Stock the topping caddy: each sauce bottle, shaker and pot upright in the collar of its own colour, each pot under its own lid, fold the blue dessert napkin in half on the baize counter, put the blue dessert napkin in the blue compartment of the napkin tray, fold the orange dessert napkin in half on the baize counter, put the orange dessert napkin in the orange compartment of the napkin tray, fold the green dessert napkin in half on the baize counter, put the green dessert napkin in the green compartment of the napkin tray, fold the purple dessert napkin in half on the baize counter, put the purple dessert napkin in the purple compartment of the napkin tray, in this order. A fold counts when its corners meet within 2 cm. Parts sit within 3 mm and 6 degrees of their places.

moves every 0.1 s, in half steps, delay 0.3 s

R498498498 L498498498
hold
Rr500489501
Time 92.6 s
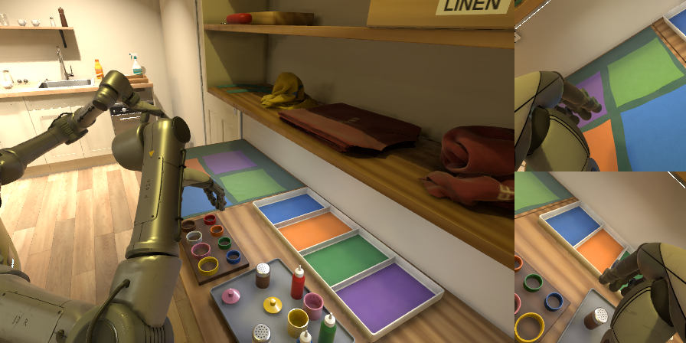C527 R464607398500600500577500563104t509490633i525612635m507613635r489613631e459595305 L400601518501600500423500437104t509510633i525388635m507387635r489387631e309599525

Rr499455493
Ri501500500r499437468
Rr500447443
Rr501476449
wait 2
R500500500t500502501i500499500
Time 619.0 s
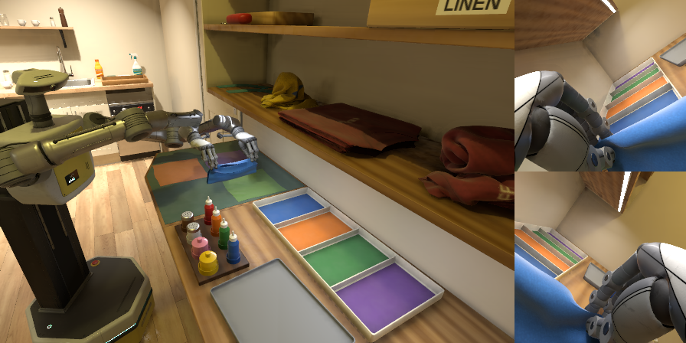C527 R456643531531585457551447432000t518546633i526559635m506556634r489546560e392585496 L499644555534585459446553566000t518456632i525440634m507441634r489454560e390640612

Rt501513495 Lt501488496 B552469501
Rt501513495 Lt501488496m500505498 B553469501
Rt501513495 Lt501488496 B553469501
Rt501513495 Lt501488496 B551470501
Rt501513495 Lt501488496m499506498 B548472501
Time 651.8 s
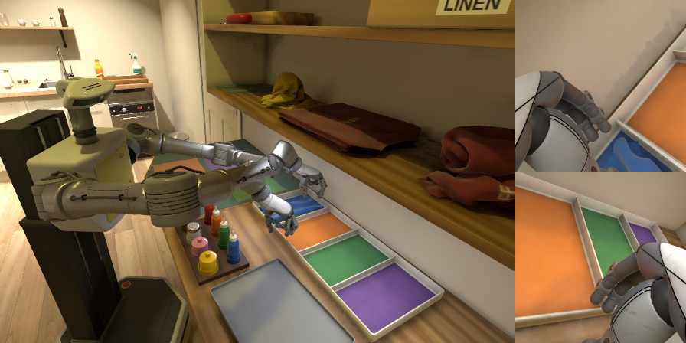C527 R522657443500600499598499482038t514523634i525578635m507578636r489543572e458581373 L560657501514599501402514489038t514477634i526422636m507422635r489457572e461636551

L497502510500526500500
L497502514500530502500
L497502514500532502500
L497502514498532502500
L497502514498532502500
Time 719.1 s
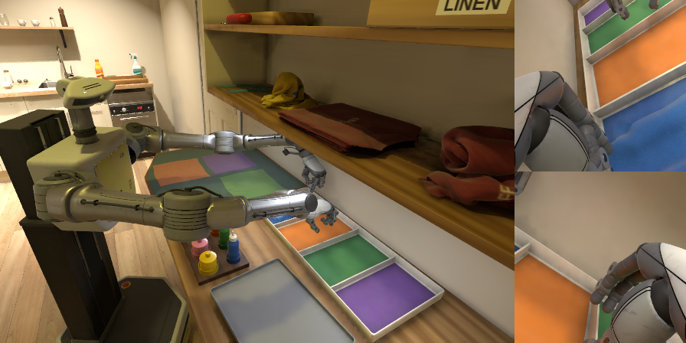C527 R562658453533593516584464540038t514523634i525578635m507578636r489543572e463594378 L562660517504600501437501578000t522452589i519448635m507453581r489457571e462624555

L513514491507500482500
L512516493505500486500
L508518497
L504518500
L502512500500500498500
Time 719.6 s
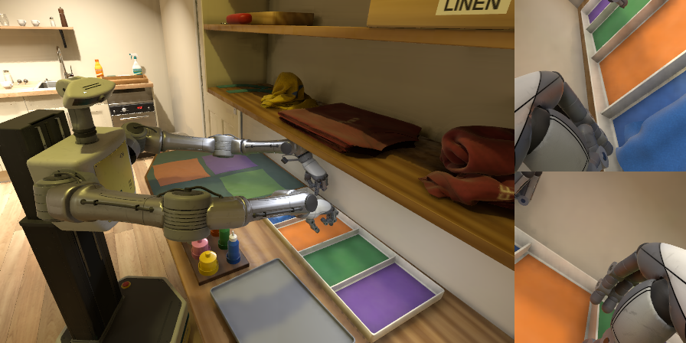C527 R562658453533593516584464540038t514523634i525578635m507578636r489543572e463594378 L568663515521597508439506579000t522452587i519448634m507453581r489457571e461629556

L500508498
hold
hold
hold
hold
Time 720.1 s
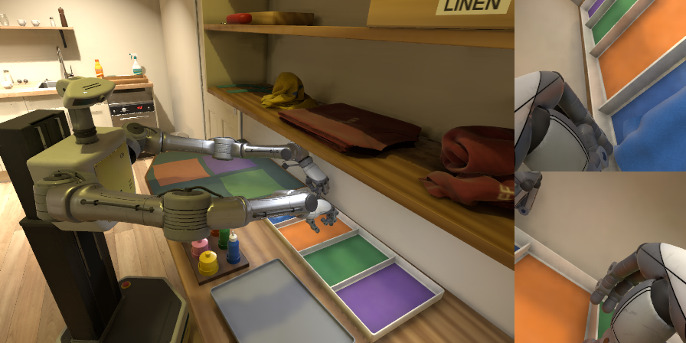C527 R562658453533593516584464540038t514523634i525578635m507578636r489543572e463594378 L569667515523597509439507579000t522452587i519448634m507453581r489457571e461631555

hold
L498500498
L498502498
L498502496
L498502496
L500502496
L500504496
L500504496
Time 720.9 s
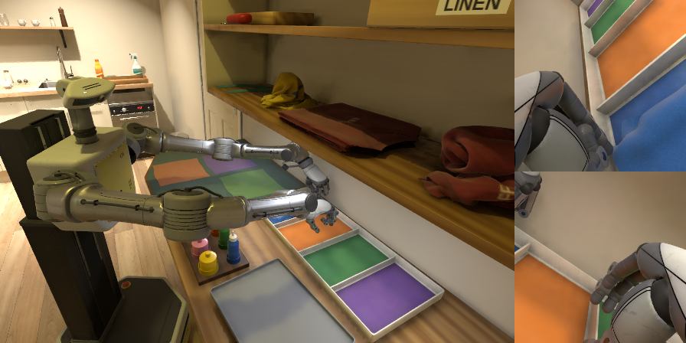C527 R562658453533593516584464540038t514523634i525578635m507578636r489543572e463594378 L570668514523597509439508579000t522452587i519448634m507453581r489457571e461631554

L498502498500500502500
L498502498
L496504498
L496506498
L496504498
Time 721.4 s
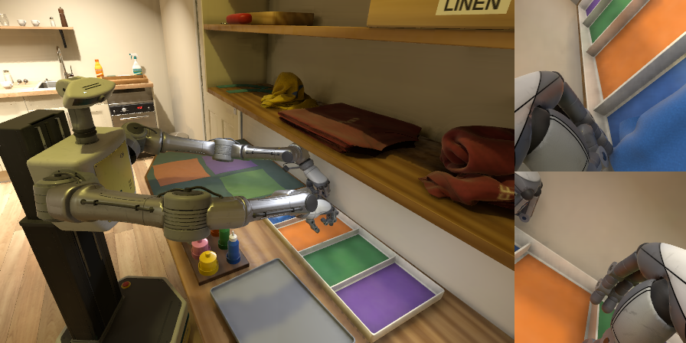C527 R562658453533593516584464540038t514523634i525578635m507578636r489543572e463594378 L570669513523597509439507579000t522452587i519448634m507453581r489457571e461631553

L496504498
L496504498
L498504500
L498502500
L496498500
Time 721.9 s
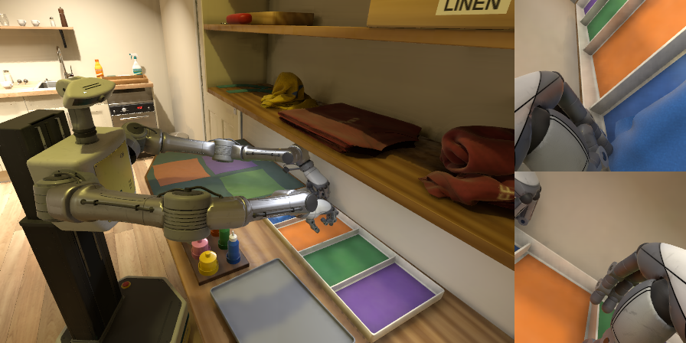C527 R562658453533593516584464540038t514523634i525578635m507578636r489543572e463594378 L570671513522597509439507579000t522452587i519448634m507453581r489457571e461632553

hold
L498498500i500499500
hold
hold
hold
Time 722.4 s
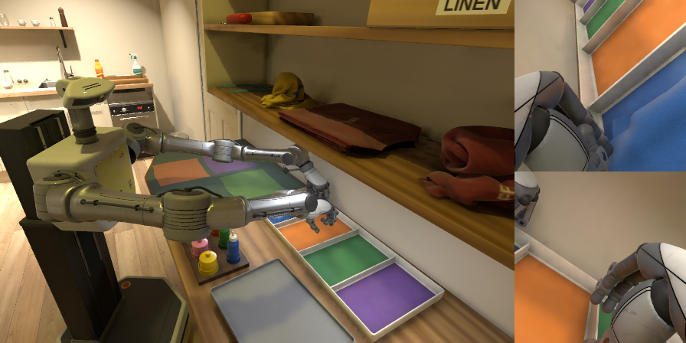C527 R562658453533593516584464540038t514523634i525578635m507578636r489543572e463594378 L570672513522597509439507579000t522452587i519449634m507453581r489457571e461632552

hold
L498498498
L500498496i500498501
L500498494
L500498494
L502498494i499497501
L502498494
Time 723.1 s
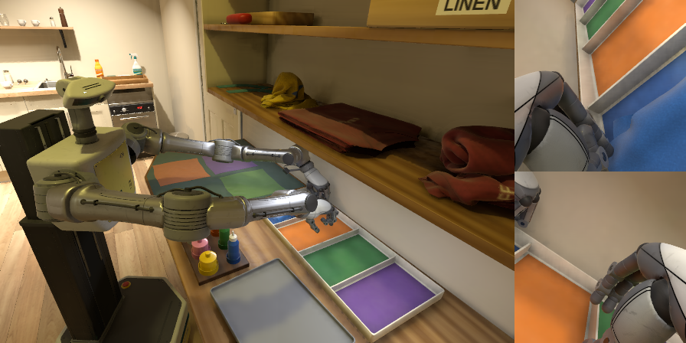C527 R562658453533593516584464540038t514523634i525578635m507578636r489543572e463594378 L571672513522597509439507579000t522453587i519450634m507453581r489457571e461632551

L500498496
L498498496
L498498496
L498498498
hold
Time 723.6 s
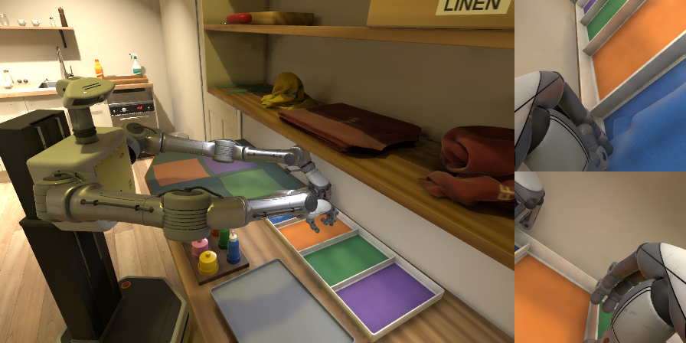C527 R562658453533593516584464540038t514523634i525578635m507578636r489543572e463594378 L572672511522597509439507579000t522453587i519448635m507453581r489457571e462631550

hold
L496498498
L496498494
L495498492
L497496490
L497498490
L497498492i500501500
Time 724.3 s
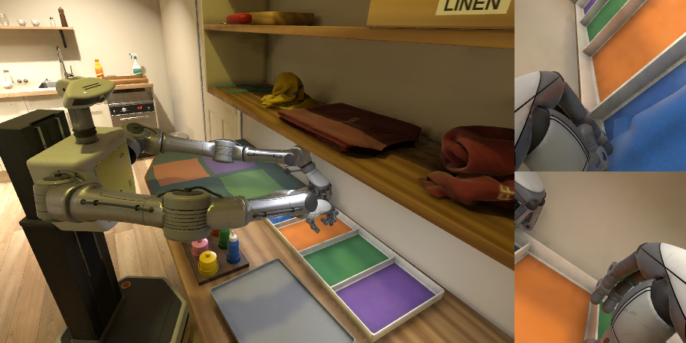C527 R562658453533593516584464540038t514523634i525578635m507578636r489543572e463594378 L572672511522597509439507579000t522453587i518448635m507453581r489457571e462631549

L498496494
L496494498
L494490500
L494484502
L492476503
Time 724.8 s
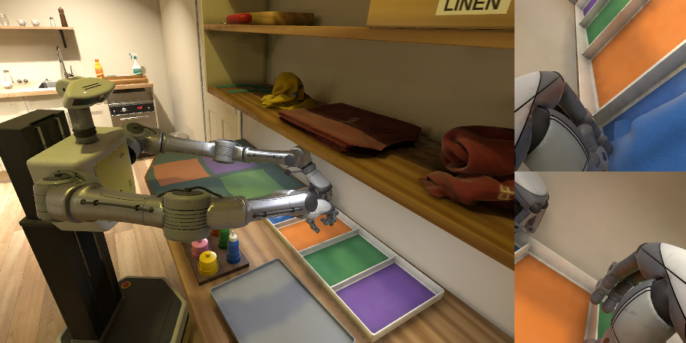C527 R562658453533593516584464540038t514523634i525578635m507578636r489543572e463594378 L572672509522597509439507579000t522453587i519448634m507453581r489457571e463631548

L488470505
L483468509
L481470515
L485480511
L492492505500500500500
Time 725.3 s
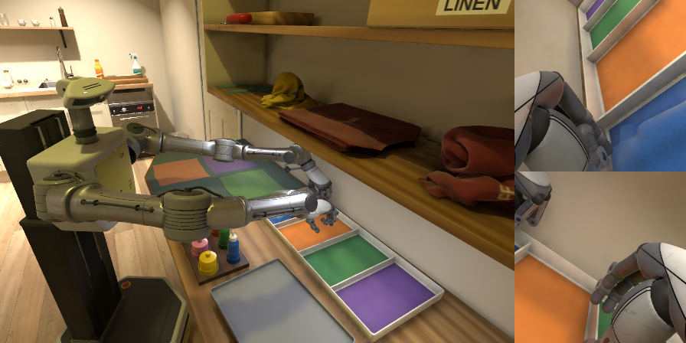C527 R562658453533593516584464540038t514523634i525578635m507578636r489543572e463594378 L570667510523597509439507579000t522453587i519448634m507453581r489457571e462630552

hold
hold
hold
hold
L491494509500500502500
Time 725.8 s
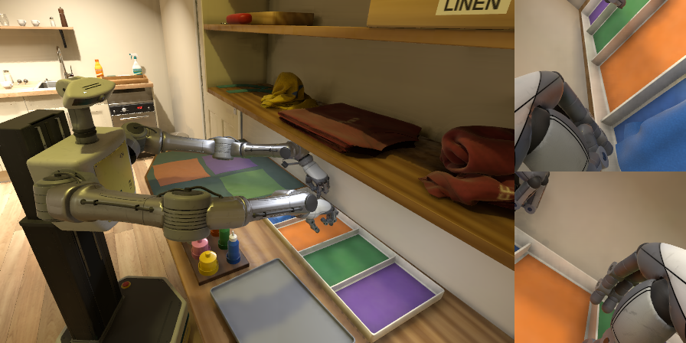C527 R562658453533593516584464540038t514523634i525578635m507578636r489543572e463594378 L569664511523597509439507579000t522453587i519448634m507453581r489457571e461630554

L485490519498500506500
L478486531497500508500
L472484540495500510500
L469484546493500514500
L467480550493500516500
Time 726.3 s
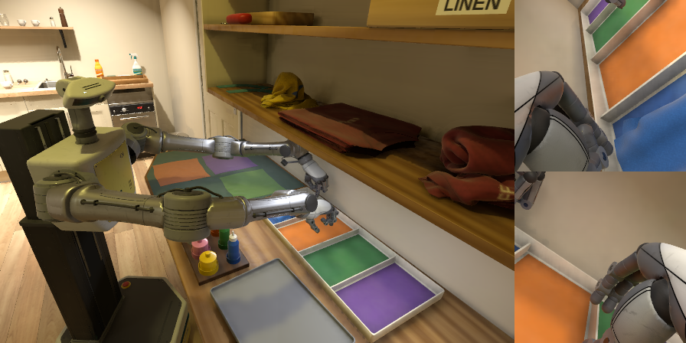C527 R562658453533593516584464540038t514523634i525578635m507578636r489543572e463594378 L566662515519598508439506579000t522453587i519448634m507453581r489457571e460629557

L465478548495500516500
L465478546495498514500
L471480542495498514500
L476484538495500512500
L482488525497500510500
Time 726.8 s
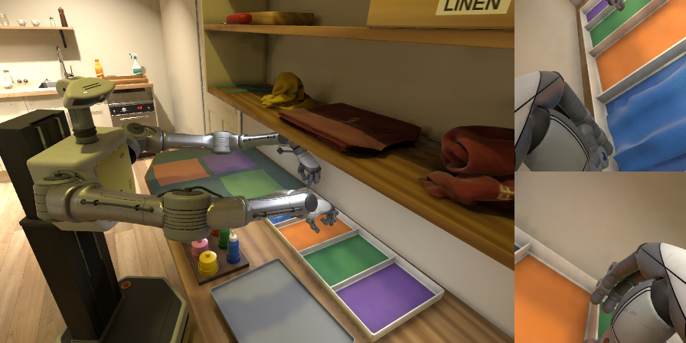C527 R562658453533593516584464541038t514523634i525578635m507578636r489543572e463594378 L557658527507600502438503578000t522453587i519448634m507453581r489457571e457627566

L487492517498500506500
L492494506
hold
L496496498
hold
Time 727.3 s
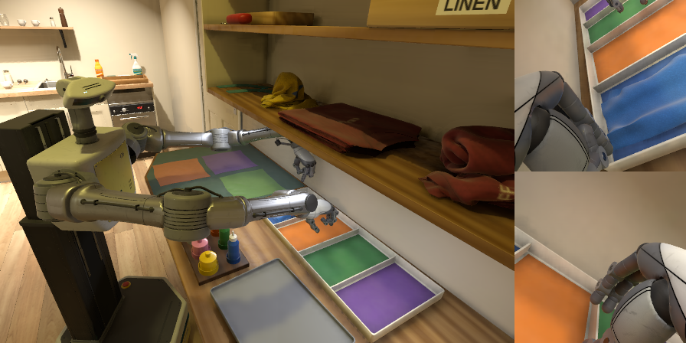C527 R562658453533593516584464540038t514523634i525578635m507578636r489543572e463595378 L553656533500600500438500578000t522453587i519448634m507453581r489457571e456625569

Li500499500
Lt499499508i499491503m500500504
Lt496508531i500473505m499495523
Lt490533545i502454503m498471546
Lt488552536i506452498m498444547
Lt491546516m499447528
Lt495528501i505483496m503463508
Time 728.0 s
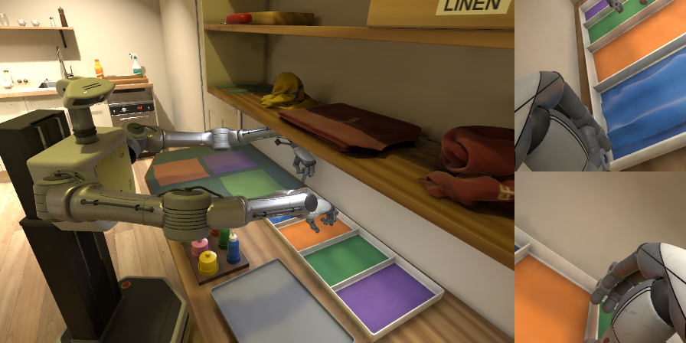C527 R562658453533593516584464541038t514523634i525578635m507578636r489543572e463594378 L553656533500600500438500578000t520455607i518431639m507452596r489457571e456624569

Lm502483501
Lt499505499
hold
Lt500501500
Lt502489503i501493497m500496499r500500502
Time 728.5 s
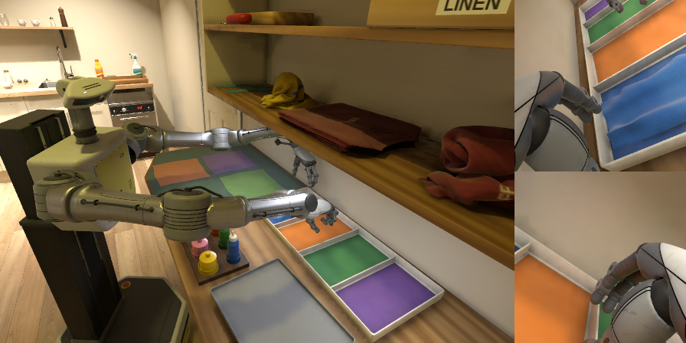C527 R562658453533593516584464541038t514523634i525578635m507578636r489543572e463594378 L553656533500600500438500578104t509509633i525388635m506389635r489457571e456624569

Lt507457505i502483492m500482497r500501517
Lt513421494i503468480m499467490r497473551
Lt518407473i503466474m498458480r493418551
Lt515428466m498471483r493394519
Lm499485488r495414481
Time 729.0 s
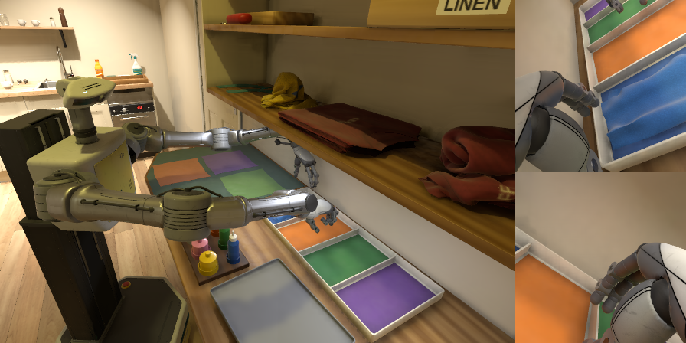C527 R562658453533593516584464541038t514523634i525578635m507578636r489543572e463594378 L553656533500600500438500578085t515470638i527369626m506369632r489457594e456624569

Lm500492493r499471485
Lt501497496i496511511m500503503r500494495
Lt498511499i490541529m499545522r501521513
Lt496530494i490577531m500597508r504574512
Lt493550484i494585517m502602467r507601476
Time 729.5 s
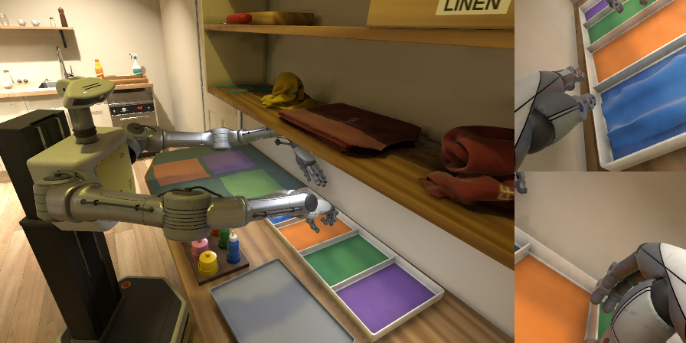C527 R562658453533593516584464541038t514523634i525578635m507578636r489543572e463594378 L553656533500600500438500578039t530398604i528348608m505337613r482351613e456624569

Lt495542483i499560502m503565446r506578448
Li501528497r504532452
hold
Lt500502497i500504499m500501496r500501493
L498498498r500499495
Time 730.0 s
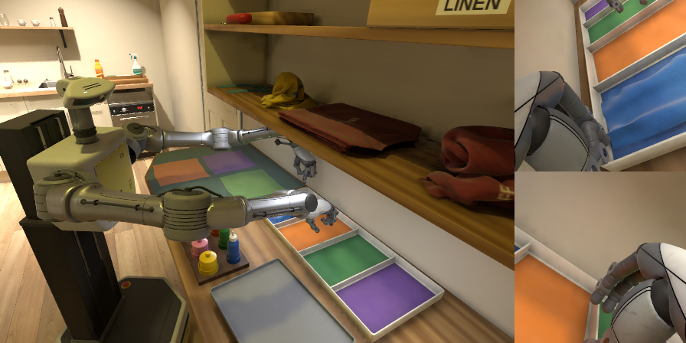C527 R562658453533593516584464541038t514523634i525578635m507578636r489543572e463594378 L553656533500600500438500578000t523450589i518444636m507452584r489456579e456624569

L501500490500500498500i500503499r500499497
L507502478498500494500
L512504465497500488500
L515504457499502484500
L519506453499502482500
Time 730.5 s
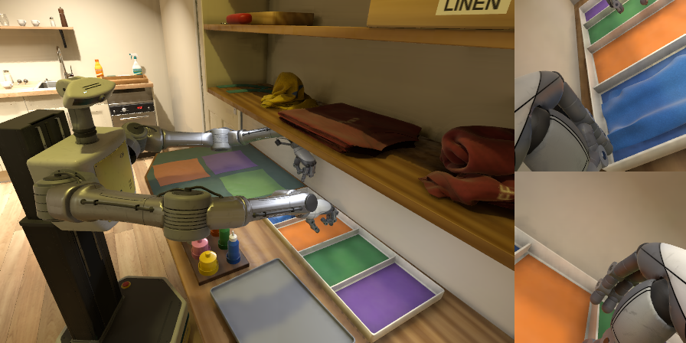C527 R562658453533593516584464540038t514523634i525578635m507578636r489543572e463594378 L554656531502600499438502578000t523452586i519449634m507453580r489456572e456625568

L521506449497500482500
L521508445497500482500
L521508447497502480500e506516476
L521510447497502480500
L523510450497502480500
